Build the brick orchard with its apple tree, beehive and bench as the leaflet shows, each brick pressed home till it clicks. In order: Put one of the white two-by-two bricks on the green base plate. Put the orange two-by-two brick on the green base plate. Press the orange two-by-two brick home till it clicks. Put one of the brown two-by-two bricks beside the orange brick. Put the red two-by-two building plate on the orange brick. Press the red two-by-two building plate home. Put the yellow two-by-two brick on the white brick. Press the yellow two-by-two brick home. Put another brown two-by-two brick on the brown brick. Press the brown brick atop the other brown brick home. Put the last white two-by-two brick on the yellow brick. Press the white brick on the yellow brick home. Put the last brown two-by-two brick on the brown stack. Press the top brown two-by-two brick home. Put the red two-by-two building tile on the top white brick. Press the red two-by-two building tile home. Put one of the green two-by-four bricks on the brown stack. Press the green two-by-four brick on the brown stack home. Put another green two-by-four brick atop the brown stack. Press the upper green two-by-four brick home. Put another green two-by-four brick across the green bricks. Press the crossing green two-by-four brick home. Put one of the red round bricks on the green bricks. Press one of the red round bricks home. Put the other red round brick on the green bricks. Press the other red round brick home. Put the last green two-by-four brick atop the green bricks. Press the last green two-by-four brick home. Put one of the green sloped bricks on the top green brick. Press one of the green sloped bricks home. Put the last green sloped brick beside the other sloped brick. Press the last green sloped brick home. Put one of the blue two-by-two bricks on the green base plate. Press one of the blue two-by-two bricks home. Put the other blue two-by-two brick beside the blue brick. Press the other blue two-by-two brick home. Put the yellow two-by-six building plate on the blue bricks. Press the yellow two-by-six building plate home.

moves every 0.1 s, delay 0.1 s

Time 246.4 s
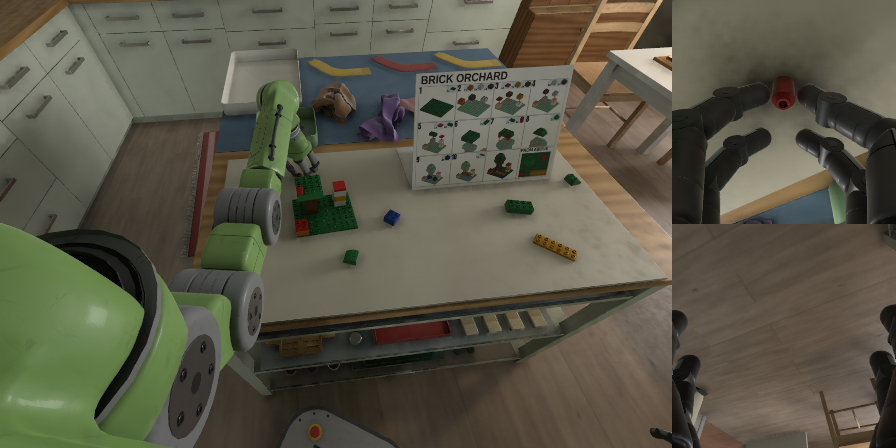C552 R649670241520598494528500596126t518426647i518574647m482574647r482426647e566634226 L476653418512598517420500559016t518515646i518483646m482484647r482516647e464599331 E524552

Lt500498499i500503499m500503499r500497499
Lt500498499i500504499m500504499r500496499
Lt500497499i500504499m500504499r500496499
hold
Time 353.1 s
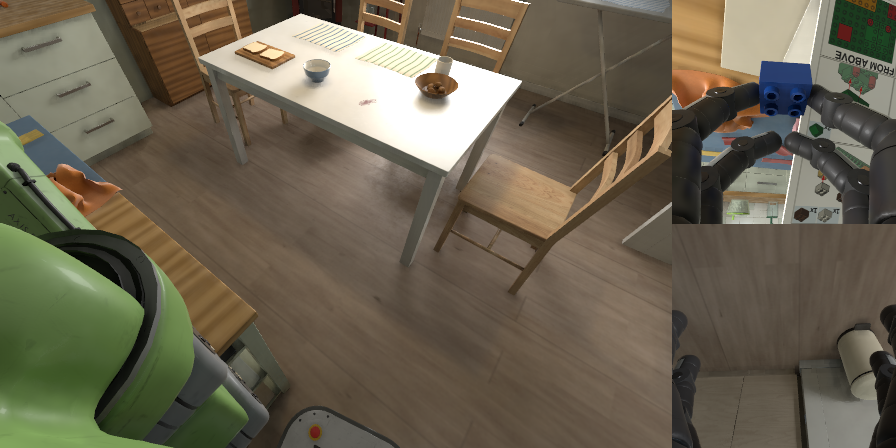C552 R648674201516598487563500577126t518426647i518574647m482574647r482426647e566636220 L354616340453587517466499406027t518521647i518478647m482491642r482509642e432604287 E524552

L500500500
B494501506
B484502515
L499500497501500500500 B473502527
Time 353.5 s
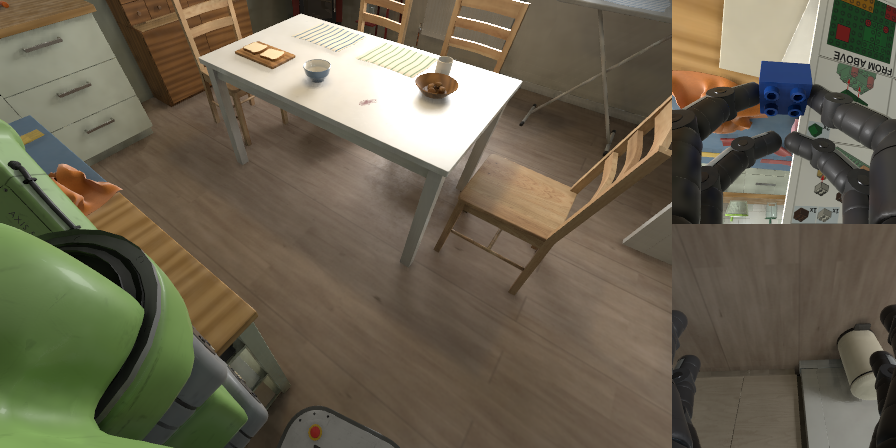C552 R648674201516598487563500577126t518426647i518574647m482574647r482426647e565636219 L354616340453587516466499406027t518521647i518478647m482491642r482509642e431604286 E524552

B463503537
B453504546
B444504553
B438504559
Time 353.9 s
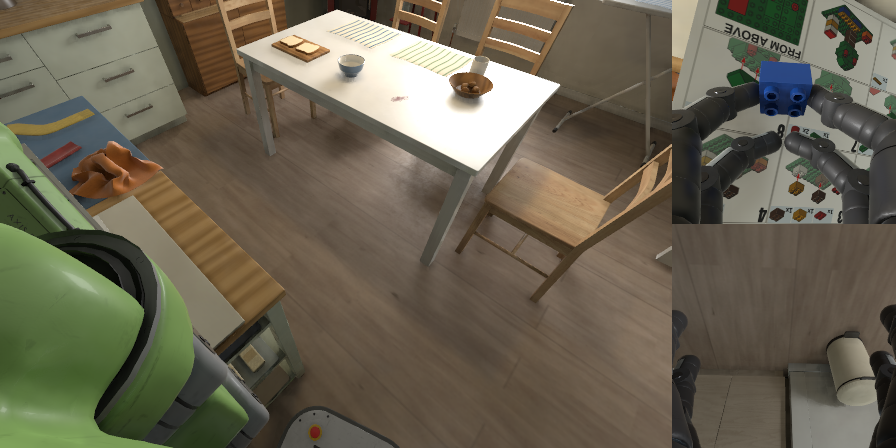C552 R648674200516598487564500577126t518426647i518574647m482574647r482426647e564636218 L353617339453586517466500406027t518521647i518478647m482491642r482509642e428605281 E524552

B435504564
B433504566
B433504566
B435504563
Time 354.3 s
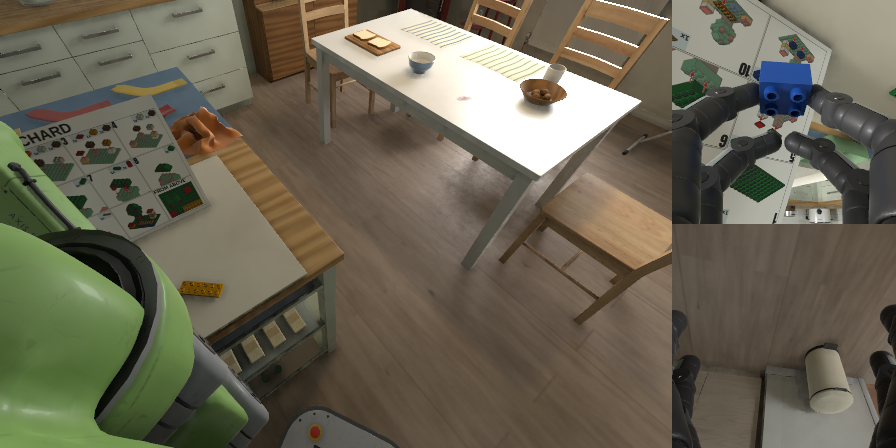C552 R648674201516598487563500577126t518426647i518574647m482574647r482426647e565636218 L354617340453587517466500406027t518521647i518478647m482491642r482509642e429605282 E524552

B440503559
B445503554
B453503546
B463503537
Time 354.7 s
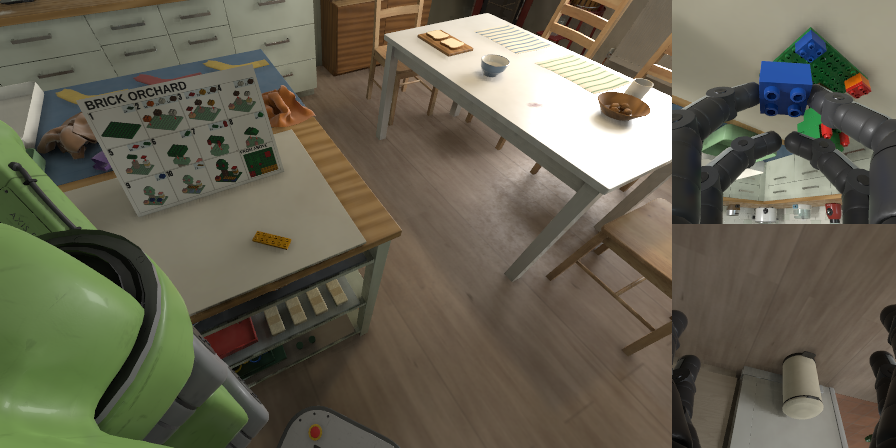C552 R649674201517598487563500577126t518426647i518574647m482574647r482426647e566636220 L354617340453587517466500406027t518521647i518478647m482491642r482509642e431605285 E524552

B474503527
B485502516
hold
hold
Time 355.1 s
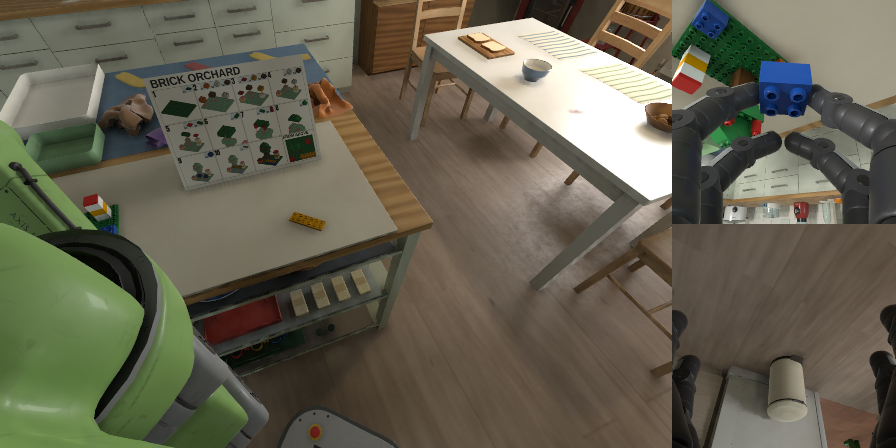C552 R649674202517598487563499577126t518426647i518574647m482574647r482426647e567636221 L354617340453587517466500406027t518521647i518478647m482491642r482509642e433605288 E524552

hold
hold
hold
hold
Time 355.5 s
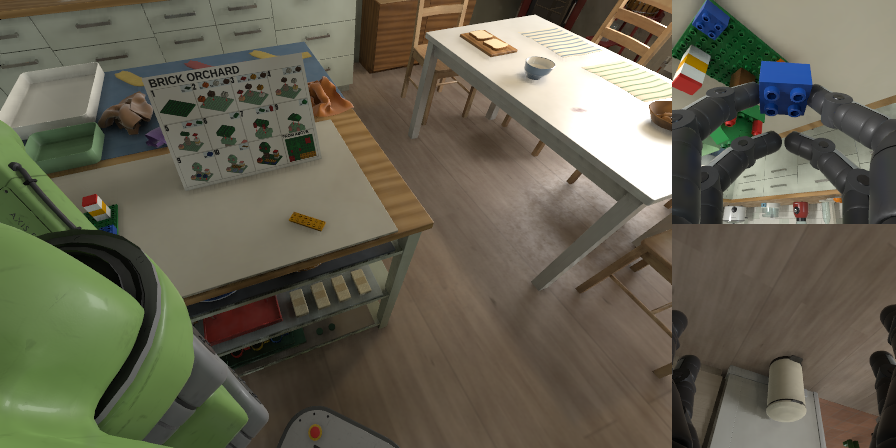C552 R648674201516598487563500577126t518426647i518574647m482574647r482426647e565636220 L354617340453586517466500406027t518521647i518478647m482491642r482509642e431605286 E524552

hold
hold
hold
E506500
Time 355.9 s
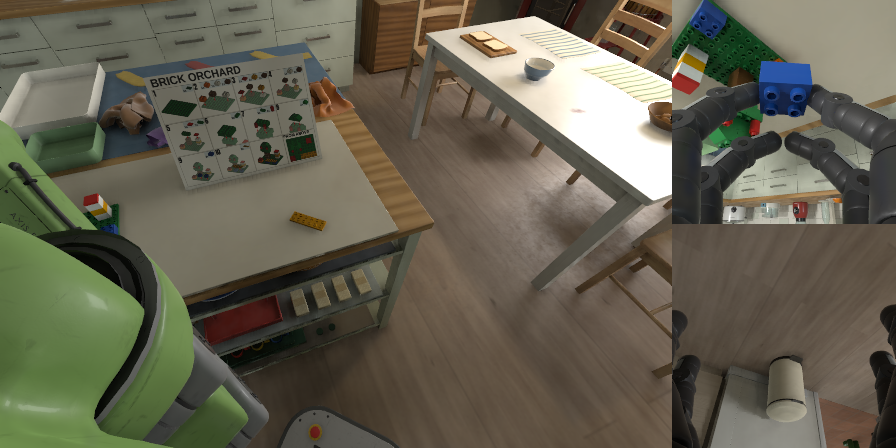C552 R648674201516598487563500577126t518426647i518574647m482574647r482426647e566636220 L354617340453586517466500406027t518521647i518478647m482491642r482509642e432605287 E524552

E527500
E558500
E585500
E597500
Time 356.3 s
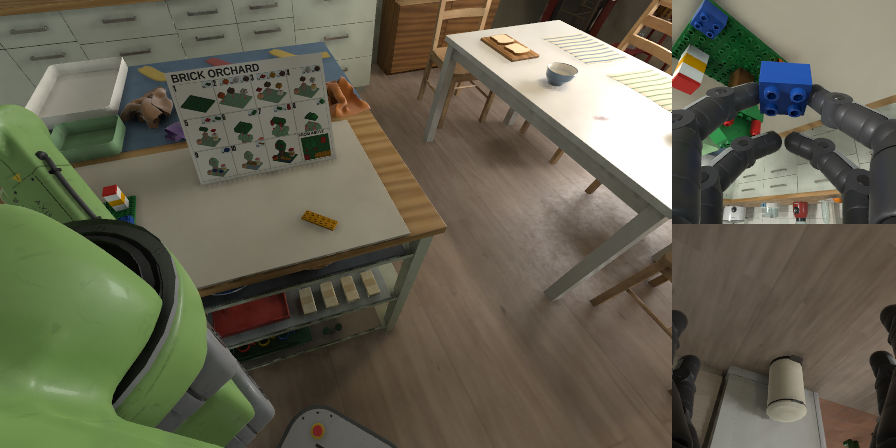C552 R643674181514598485573500568126t518426647i518574647m482574647r482426647e564636211 L370617359455586523453500411027t518521647i518478647m482491642r482509642e440605296 E531552

E586500
E557500
hold
hold
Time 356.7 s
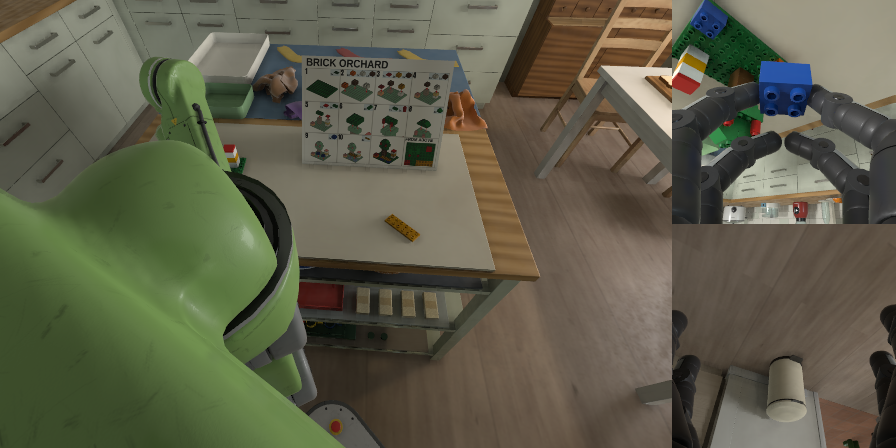C552 R619674137509598481592500540126t518426647i518574647m482574647r482426647e554636192 L420617395466586537427500432027t518521647i518478647m482491642r482509642e465605312 E551552

hold
hold
hold
hold
L498504503500505500500
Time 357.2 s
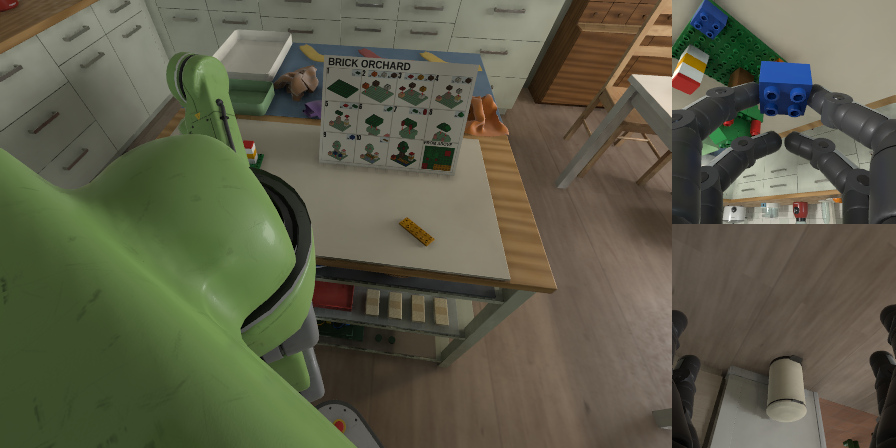C552 R617674135508598481593500538126t518426647i518574647m482574647r482426647e553636190 L423617396466586537425500433027t518521647i518478647m482491642r482509642e467605313 E552552

L496511509499511499500
L493521517497521498500
L490530524496529498500
L489538527496534498500
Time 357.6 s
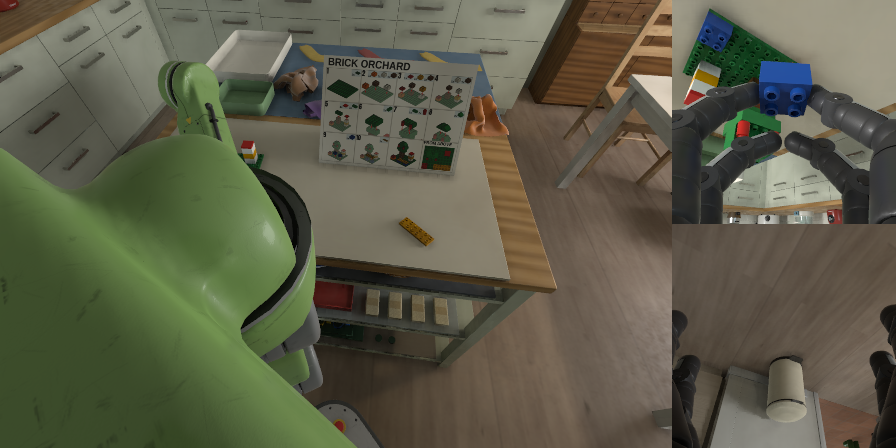C552 R616674135508598481593500538126t518426647i518574647m482574647r482426647e553636191 L421625403479589541410499457027t518521647i518478647m482491642r482509642e462606316 E552552

L490542527496535498500
L493541524497529499500
L496536521498520500500
L499526516500511500500
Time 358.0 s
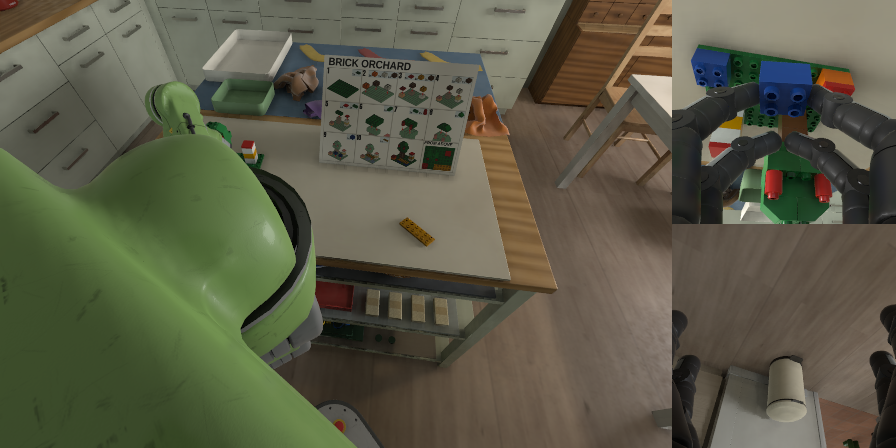C552 R617674134508598481593500538126t518426647i518574647m482574647r482426647e553636190 L419642414499592540400500497027t518521647i518478647m482491642r482509642e455607324 E552552

L501515511
L501506505
hold
hold
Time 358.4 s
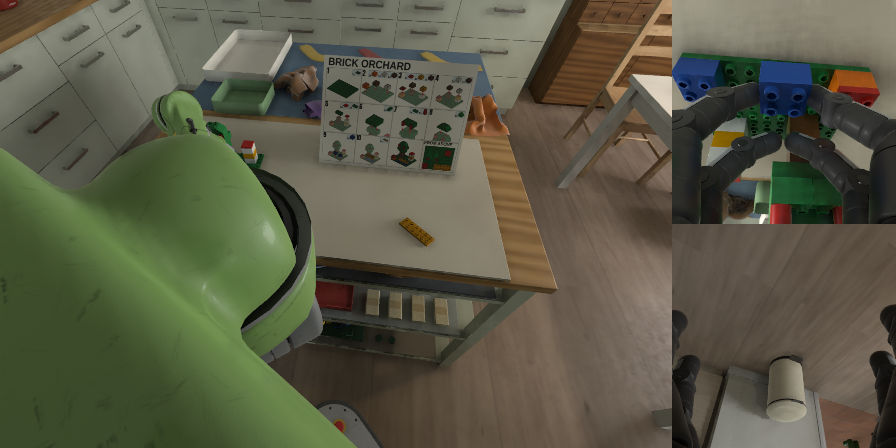C552 R617674135508598481593500538126t518426647i518574647m482574647r482426647e553636190 L419646417500591541400500500027t518521647i518478647m482491642r482509642e454607326 E552552

hold
L499496497500501500500
L498493495501503500500
L498489490501504500500
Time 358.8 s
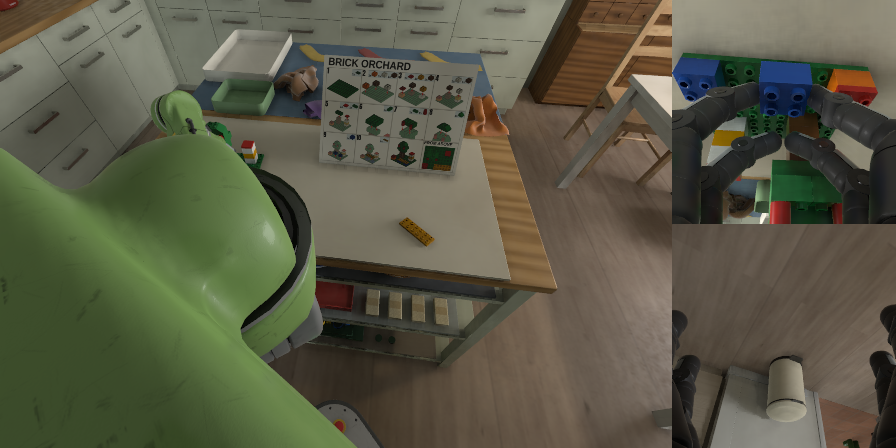C552 R617674135508598481593500538126t518426647i518574647m482574647r482426647e553636190 L419646417500591541400500501027t518521647i518478647m482491642r482509642e454607325 E552552

L498488488501503500500
L502494496500500500500
L506503507499497500500
L506514516498497500500
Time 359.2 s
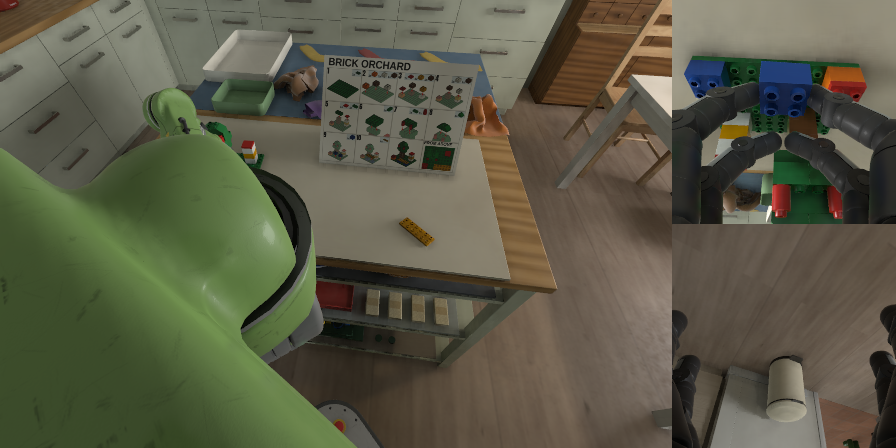C552 R617674135508598481593500538126t518426647i518574647m482574647r482426647e553636191 L419643416501591542400500503027t518521647i518478647m482491642r482509642e454607325 E552552

L503519519
L502515515
L501508509
L500502503
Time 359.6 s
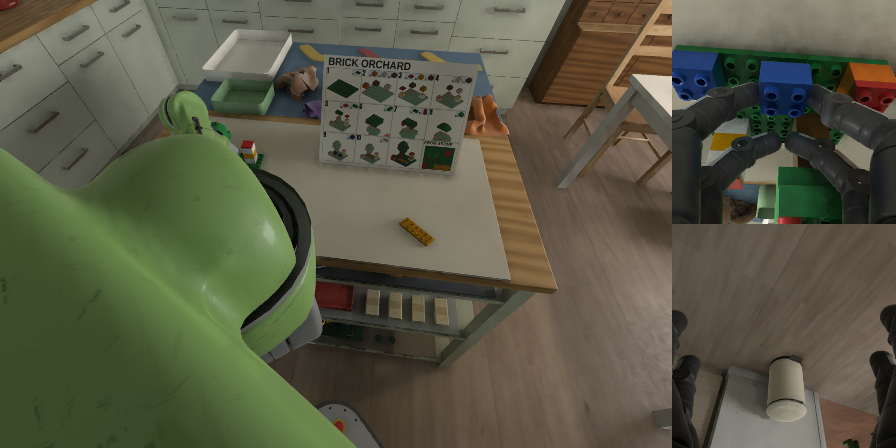C552 R617674134508598481593500538126t518426647i518574647m482574647r482426647e553636190 L420649421501592540400500501027t518521647i518478647m482491642r482509642e454607328 E552552

L500500499
hold
hold
L500501501501500501500
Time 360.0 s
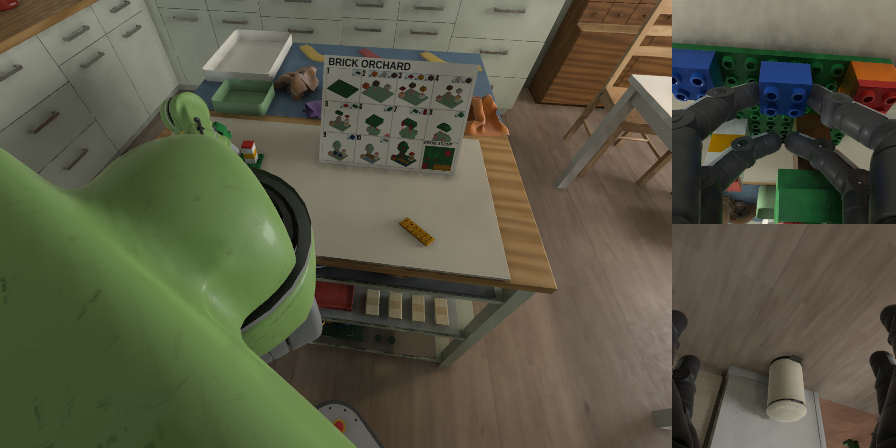C552 R617674135508598481593500538126t518426647i518574647m482574647r482426647e553636190 L420650422500591540400500501027t518521647i518478647m482491642r482509642e454607329 E552552

L500502502
L501502501
L501501500
L500502500501499500500
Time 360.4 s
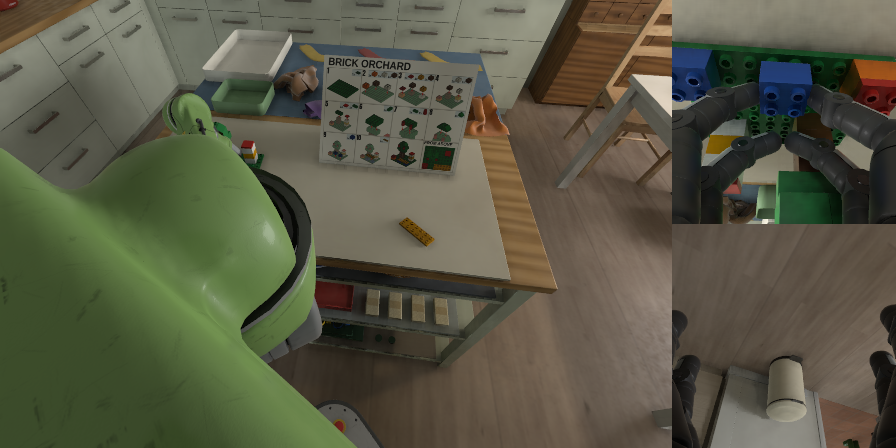C552 R617674135508598481593500538126t518426647i518574647m482574647r482426647e553636190 L420651423500591541400499501027t518521647i518478647m482491642r482509642e454607329 E552552

L500502499
L500503499500500500500
L500503499
hold
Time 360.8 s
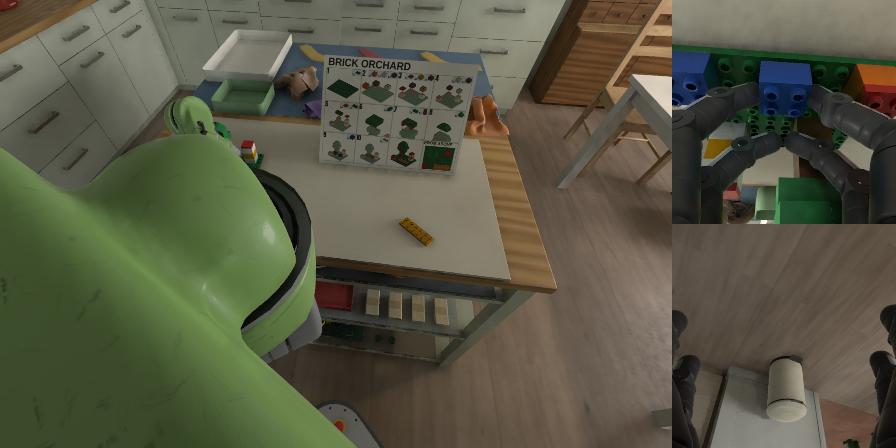C552 R617674135508598481593500538126t518426647i518574647m482574647r482426647e553636190 L420652423499591541400499501027t518521647i518478647m482491642r482509642e454608329 E552552

hold
Lt500494498i500507498
L500500499t501500500i500501500
Lt500501500i500499500m500499500r500501500
Lt500502500i500499500m500498500r500502500
Lt500502500i500498500m500497500r500503500
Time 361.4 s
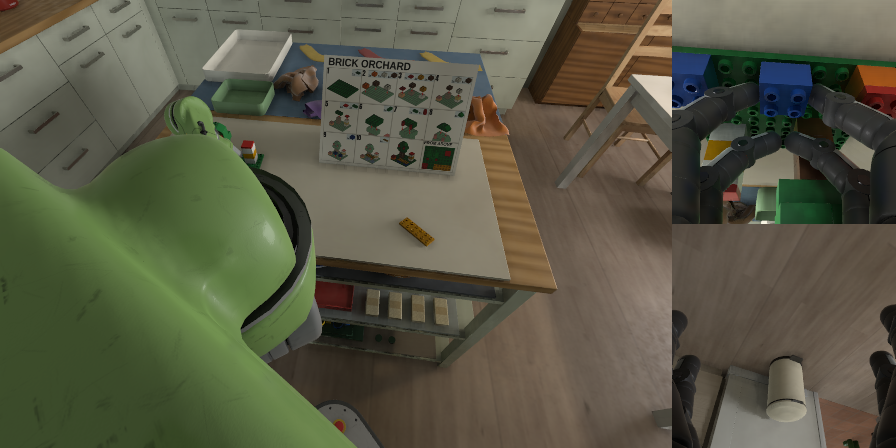C552 R617674135508598481593500538126t518426647i518574647m482574647r482426647e553636190 L420652423499591541400499501031t518523647i518476647m482490642r482509642e454608329 E552552

Lt500503500i500497500m500496501r500504501
Lt500505500i500495500m500489503r500511503
Lt500503500i500497500m500487503r500513503
Li500499500m500489503r500512503
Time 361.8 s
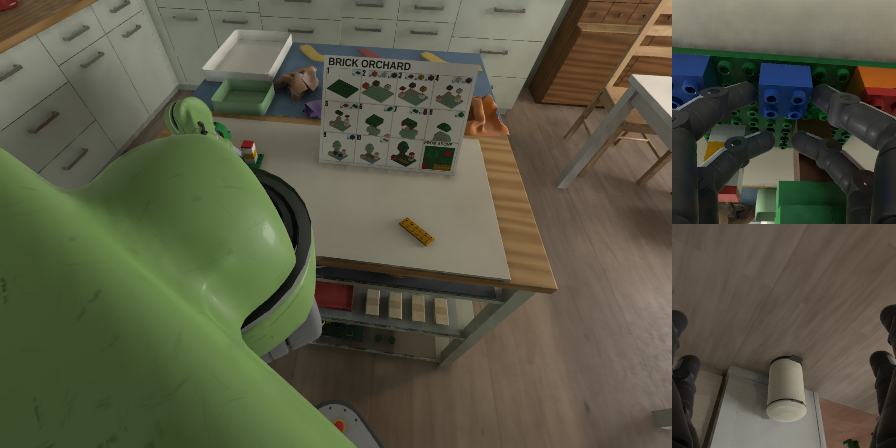C552 R617674135508598481593500538126t518426647i518574647m482574647r482426647e553636190 L420653423499591541400499501039t518527647i518472647m482481645r482519645e454608329 E552552

Lm500493502
L500496499m500496501r500504501
L500490499500501500500
L501486498500503500500t500494499i500506499m500505500r500496500
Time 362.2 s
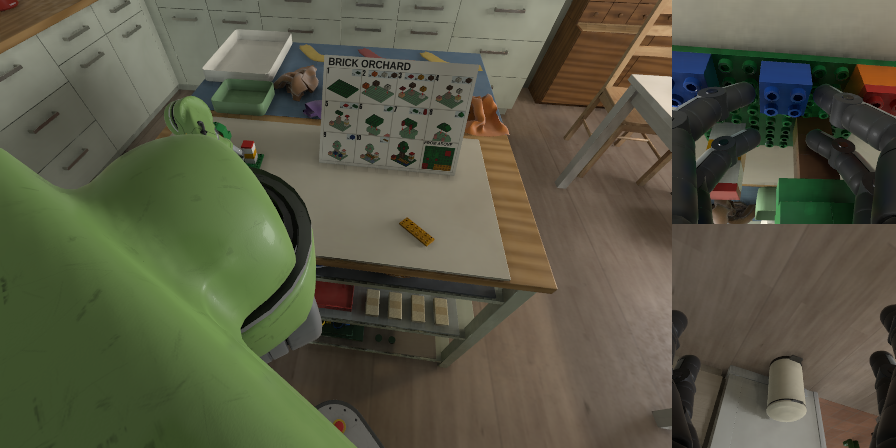C552 R617674135508598481593500538126t518426647i518574647m482574647r482426647e553636190 L420652423500591541400499501039t518527647i518472647m482474646r482525646e454608329 E552552

L501485498499505499500m500505500
L500488498499504499500t500494500i500506500
Lt500496500i500505500m500504500r500496500
L500498499t500499500i500501500m500501500r500499500
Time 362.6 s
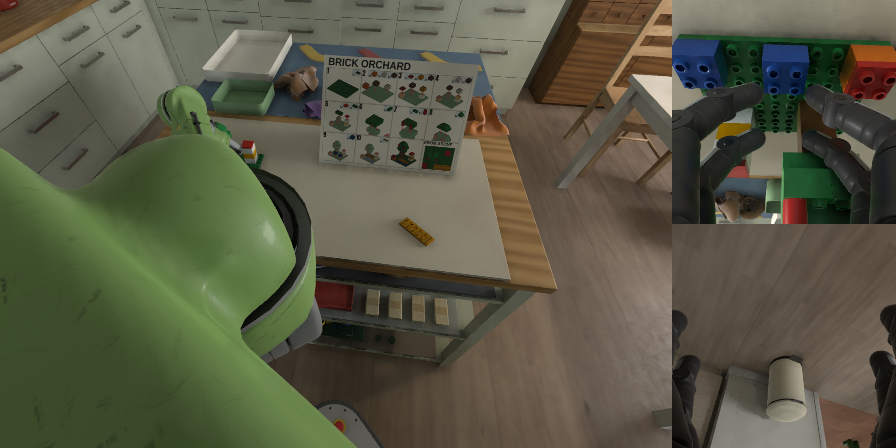C552 R617674135508598481593500538126t518426647i518574647m482574647r482426647e553636190 L420647423502591541400500506026t518520647i518479647m482479646r482521646e453605330 E552552

Lt500496499i500506499m500506499r500494499
Lt500498500i500502500m500502500r500498500
Lt500496500i500504500m500504500r500496500
Lt500496501i500504501m500504501r500497501
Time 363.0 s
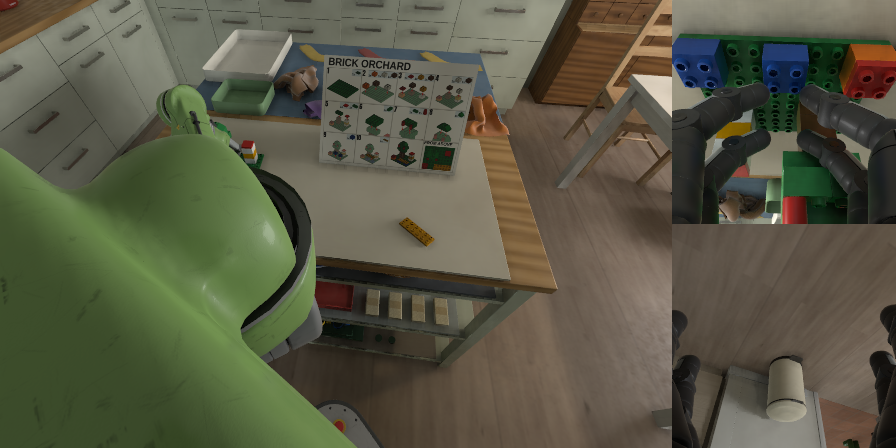C552 R617674135508598481593500538126t518426647i518574647m482574647r482426647e553636190 L420646423502591540400500506020t518518646i518482646m482483646r482518646e453605330 E552552

Lt500496500i500504500r500496500
Lt500495500i500505500m500505500r500495500
Lt500495500i500506500m500506500r500495500
Lt500495500m500506500r500495500
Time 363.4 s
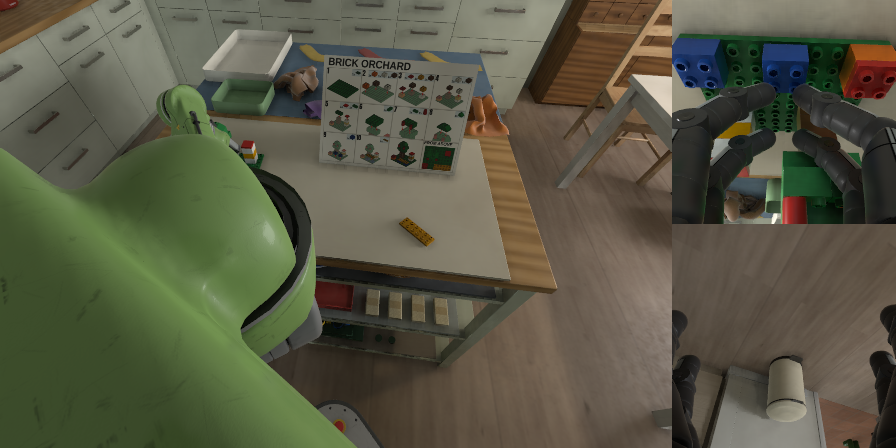C552 R617674135508598481593500538126t518426647i518574647m482574647r482426647e553636190 L421646423502591540400500506009t518512647i518487647m482487647r482514647e453605330 E552552

Lt500495500i500505500m500506500r500495500
Lt500495500i500506500m500506500r500495500
Lt500496500r500495500
L500500499t500499499i500502499m500502499r500498499
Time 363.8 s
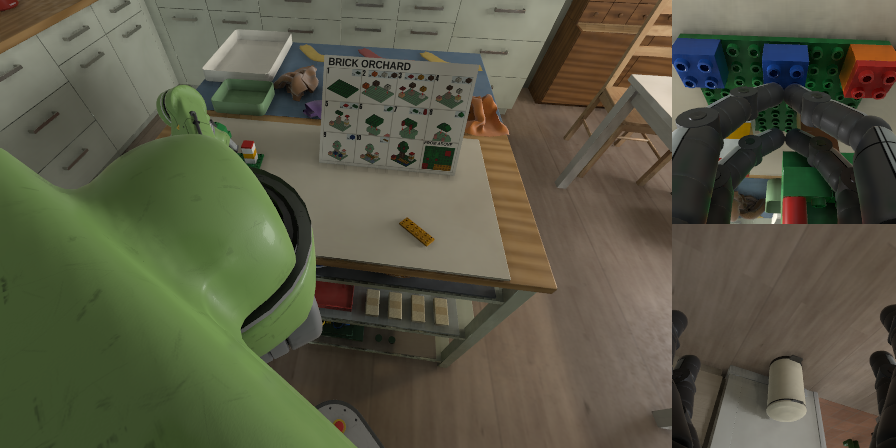C552 R617674135508598481593500538126t518426647i518574647m482574647r482426647e553636190 L421646423502591540400500506000t518506647i518492647m482494647r482509647e453605330 E552552

L500502499t500494497i500509496m500509496r500492496
L500505499t500490496i500515493m500515493r500486494
L500506499t500487495i500518491m500518491r500482492
L500507499t500488494i500518491
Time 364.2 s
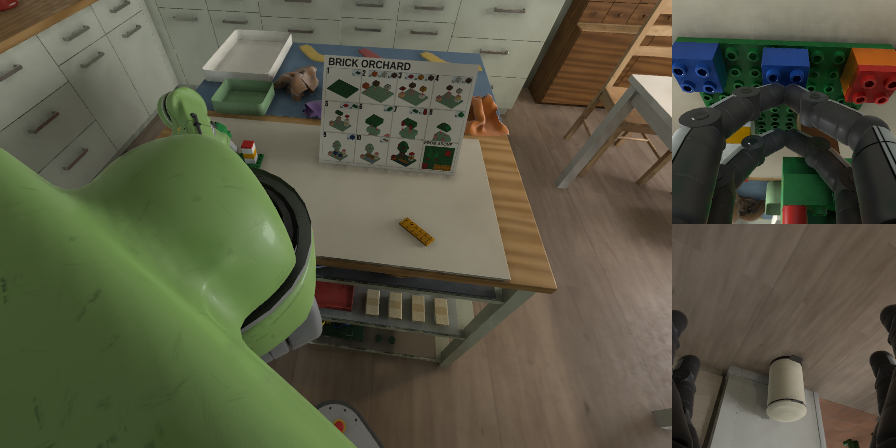C552 R617674135508598481593500538126t518426647i518574647m482574647r482426647e553636190 L420648423502591541400500506000t518505646i518494647m482496647r482507646e453605330 E552552

L500509499
L500510499
hold
hold
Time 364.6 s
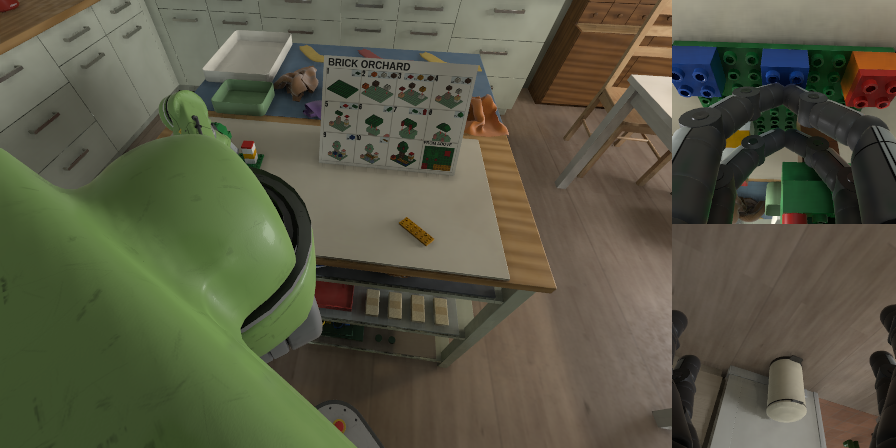C552 R616674135508598481593500538126t518426647i518574647m482574647r482426647e553636191 L420649423502591541400500506000t518504646i518494647m482496647r482507646e453606330 E552552

L501501499
L501496499
L500492499
L500487497t500490495i500516492m500515492r500485492
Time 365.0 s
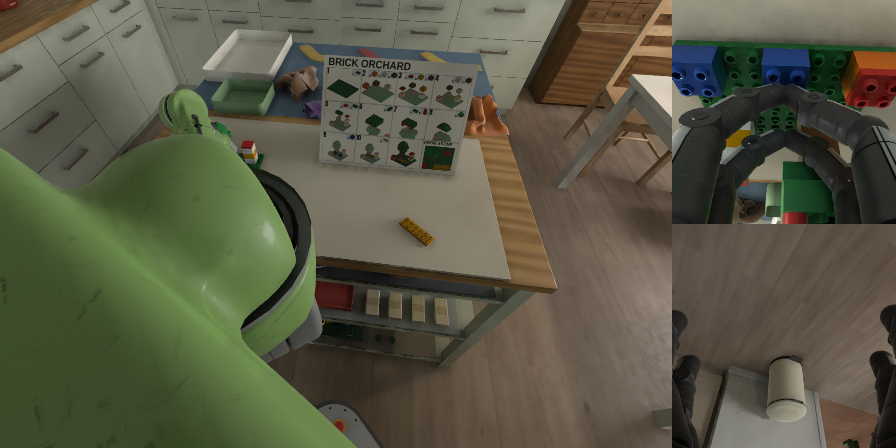C552 R617674134508598481593500538126t518426647i518574647m482574647r482426647e553636190 L421648422502592540400500506000t518505646i518494647m482496647r482507646e453605329 E552552

L501480492t500489495i500518491m500517491r500483492
L504475488500499500500
L514476486499497500500
L527484485497496500500
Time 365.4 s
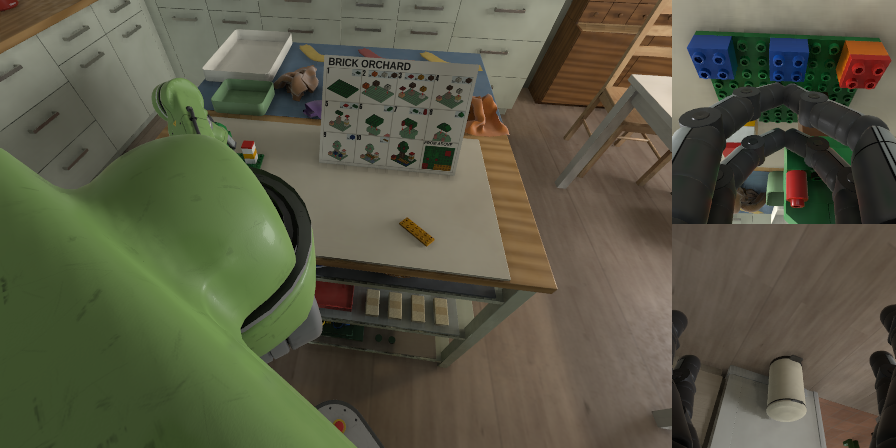C552 R617674135508598481593500538126t518426647i518574647m482574647r482426647e553636190 L423639419501591540400500504000t518505646i518494647m482496647r482507646e455604327 E552552

L537497484496495500500
L540507484496494500500
L533510487497495499500
L522507491498497499500
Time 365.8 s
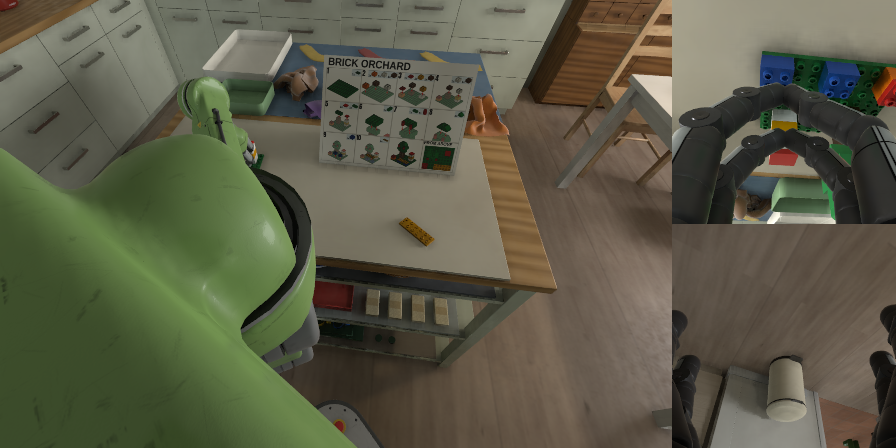C552 R616674135508598481593500538126t518426647i518574647m482574647r482426647e553636190 L437640412498593536400500496000t518505646i518494647m482496647r482507646e463607322 E552552

L510504495
hold
hold
hold
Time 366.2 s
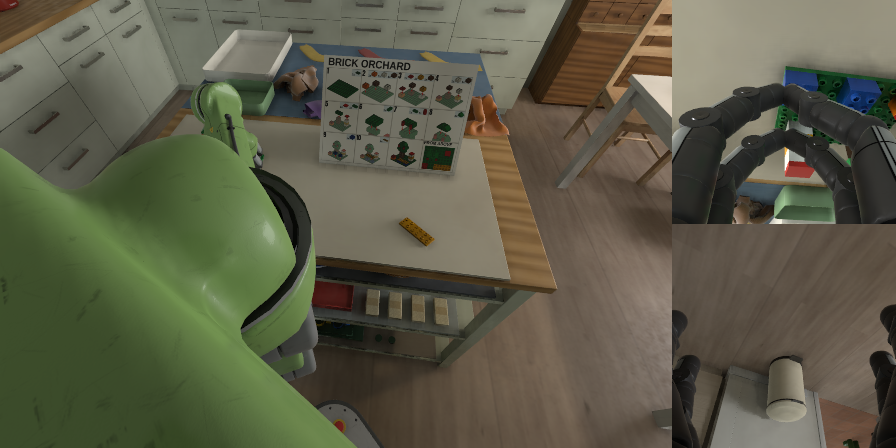C552 R617674135508598481593500538126t518426647i518574647m482574647r482426647e553636190 L440641411498594535400500495000t518505646i518494647m482496647r482507646e465608321 E552552

Li500517492r500484492
Lt500500501i500506498m500505498r500494498
Lt500524507i500480506m500478506r500520506
Lt500550505i500449505m500453506r500551505
Lt500556501i500439501m500439501r500560501
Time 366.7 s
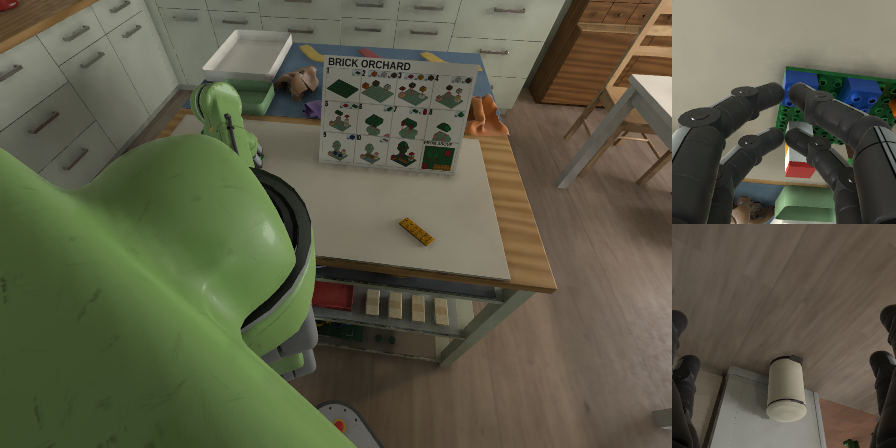C552 R617674135508598481593500538126t518426647i518574647m482574647r482426647e553636190 L440641411498594535400500495037t518529653i518476653m482477652r482525652e465608321 E552552

Lt500540495i500458497m500457497
Lt500523494i500473493m500470493r500526493
Lt500512496
Li500492497
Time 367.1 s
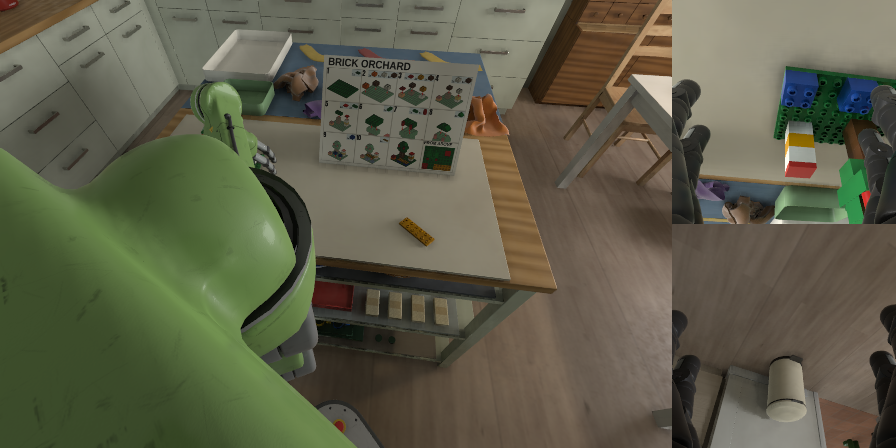C552 R617674135508598481593500538126t518426647i518574647m482574647r482426647e553636190 L440641411498594535400500495126t518572648i518429648m482429648r482571648e465608321 E552552

Lt500504499
hold
L501499499500499500500t501496500i500502500m500502500r500497500
L506500497499499500500t501489500i500508500m500508500r500491500
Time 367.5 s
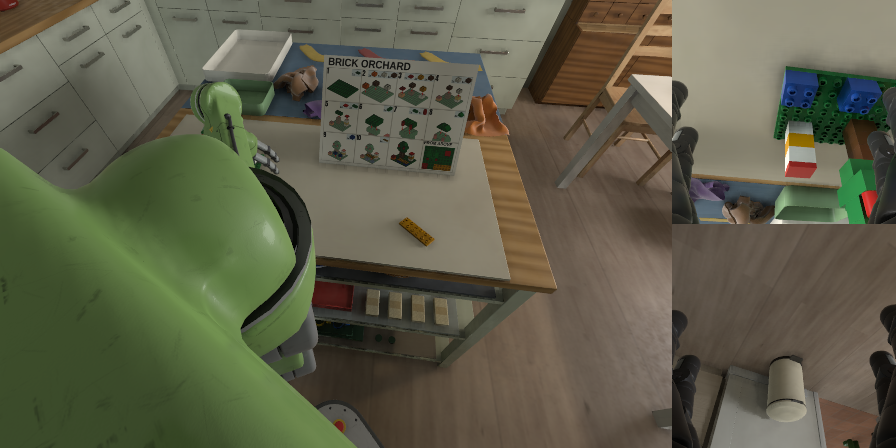C552 R617674135508598481593500538126t518426647i518574647m482574647r482426647e553636190 L440641411498594535400500495126t518574647i518427647m482427647r482573647e465608321 E552552

L514500494498498500500t500488500i500511500m500511500r500488500
L527500489498496500500t500490499i500510499m500510499r500489499
L540501484497493500500t500493499i500510499m500510499r500489499
L551501480495492499500t500494500i500511500m500511500r500488500
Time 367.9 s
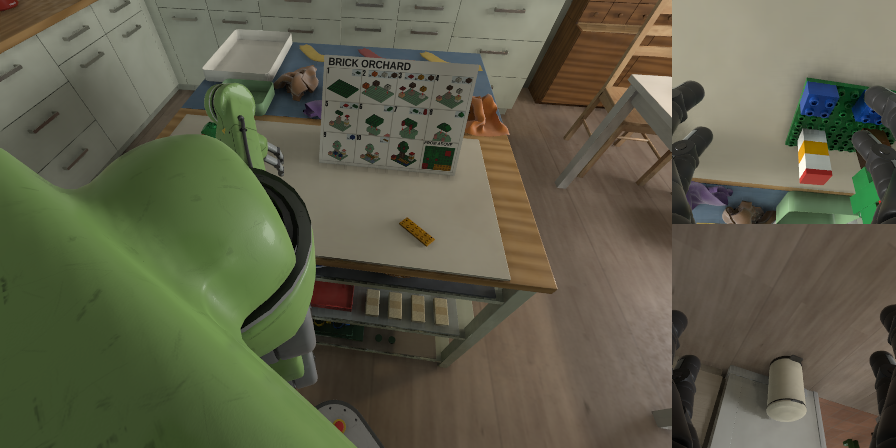C552 R617674135508598481593500538126t518426647i518574647m482574647r482426647e553636190 L451642407496595532401500489104t519560646i518440647m482440647r482558646e471609317 E552552

L557502478494491499500t500494500i500512500m500512500r500487500
L560502477494490499500t500494500i500512500m500512500r500487497
L560503477494490498500t500493500i500512496m500512496r500487492e521499488
L560503477494490498500t500492500i500512490m500512490r500487486e519500491
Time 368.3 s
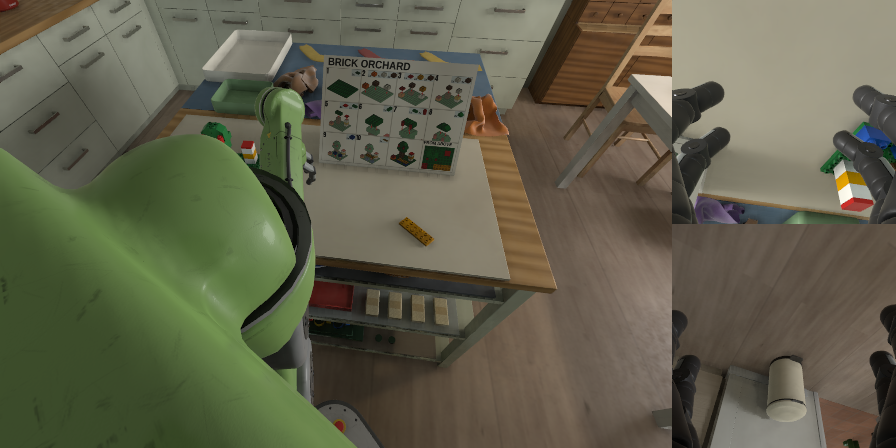C552 R616674135508598481593500538126t518426647i518574647m482574647r482426647e553636191 L476643398493597524403499475081t519552646i518455646m482455646r482541643e480609311 E552552

L560503477494490498500t500491500i500513485m500513485r500488488e519500495
L561503477494491497500t500491496i500511488m500511488r500496493e518498496
L560503477494491497500t500491492i500503493m500504493r500497497e518497498
L560503477494490497500t500491488i500503498m500503498r500498499
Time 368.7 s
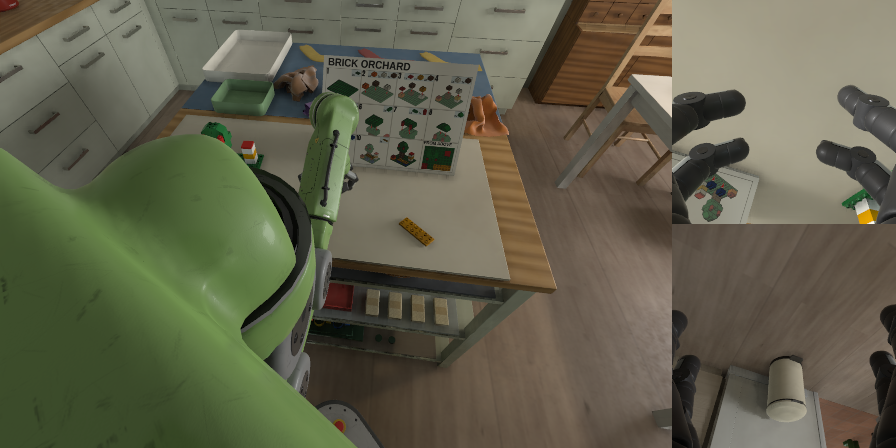C552 R616674135508598481593500538126t518426647i518574647m482574647r482426647e553636191 L501645388493598516408499462055t519540643i518470631m482470631r482531631e488609308 E552552

L560504477494490497500t500489489r500501500e519494500
L560504477495490496500t500493499i500506499m500505499r500497499e519495502
L560505477495490496500t500503504i500501500m500501500r500499500
L560506477495490496500t500502499
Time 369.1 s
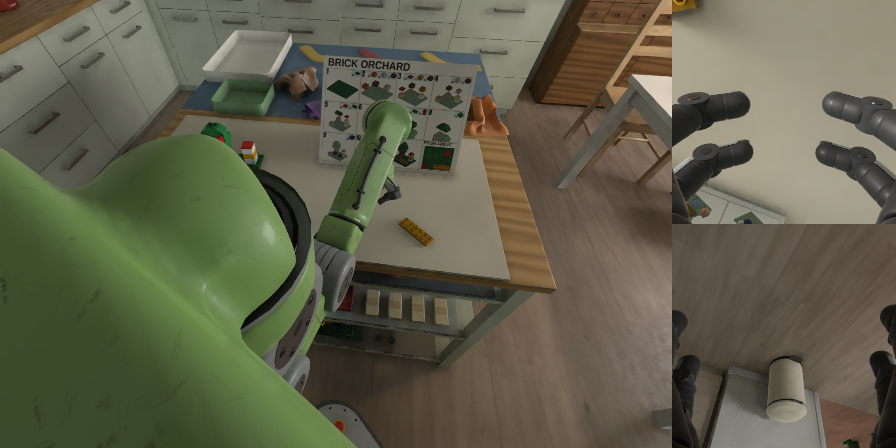C552 R616675135508598481593500538126t518426647i518574647m482574647r482426647e553637191 L523646380494599509413500450043t519531636i518472630m482472630r482530631e494607308 E552552

L559507477495491496500t500498494
L553509479495491496500t500495494
L546511482496492496500t500498499i500503499m500503499r500496499
L532511488498494497500t500500499i500499500m500499500r500500499
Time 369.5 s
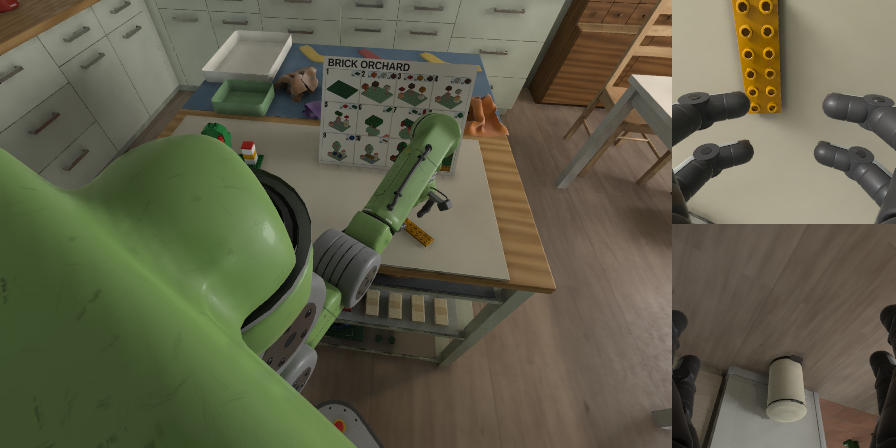C552 R616675135508598481593500538126t518426647i518574647m482574647r482426647e552637191 L549651370498600501422499438043t519530631i518472631m482472631r482529631e504603309 E552552

L518509493499497498500t500499499i500499500m500499500
L507504497499499498500r500502500
hold
L499500500
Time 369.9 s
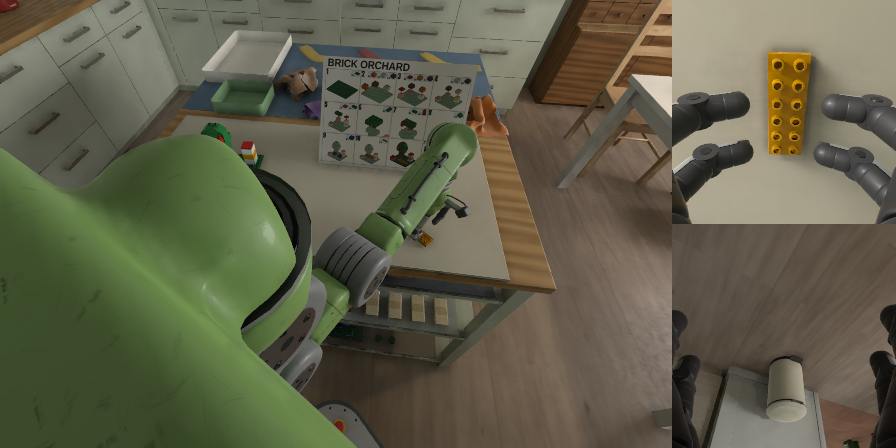C552 R616675135508598481593500538126t518426647i518574647m482574647r482426647e552637191 L554653368500600500424499435043t519529631i518471630m482471630r482529630e506603309 E552552

hold
hold
L498505499
L497511498
L497516498
